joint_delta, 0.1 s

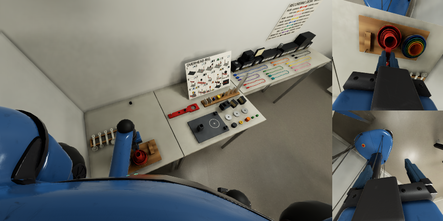R joints -1 -55 144 0 -89 1, 123 -215 174, 0 0 -100, 0 -100 0, 94. L joints 9 -18 122 3 -111 -152, 290 238 140, -12 -6 -99, -58 81 2, 12. Torso joints 835. Base. Head 12 58. Camera 98 14 927, 52 11 -85, 21 -98 0

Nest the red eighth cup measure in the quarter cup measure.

R497501500500499503500 L499500487499511501495 B500500500
